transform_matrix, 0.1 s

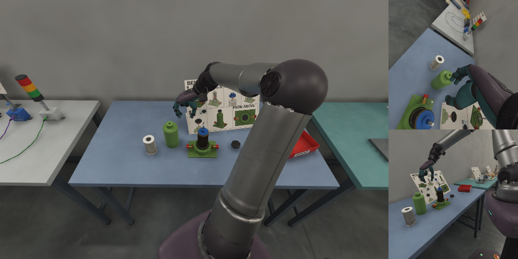R 530 -117 231, 0 0 -100, 64 77 0, 38, tips 15 21 124, 24 75 125, 6 74 125, -10 40 66, -21 39 59. Base. Camera 12 115 742, 60 -32 -73, -47 -88 0
matrix: -0.772 0.636 0.002 0.530 0.636 0.772 -0.003 -0.117 -0.003 -0.001 -1.000 0.231; gripper: 0.038; thumb: 0.015 0.021 0.124; index: 0.024 0.075 0.125; middle: 0.006 0.074 0.125; ring: -0.010 0.040 0.066; little: -0.021 0.039 0.059
base: 0.000 0.000 0.000

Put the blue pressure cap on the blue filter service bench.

matrix: -0.749 0.662 0.001 0.489 0.662 0.749 -0.002 -0.160 -0.002 -0.001 -1.000 0.231; thumb: 0.015 0.018 0.124; index: 0.024 0.076 0.125; middle: 0.006 0.075 0.125; ring: -0.010 0.040 0.067; little: -0.021 0.039 0.060
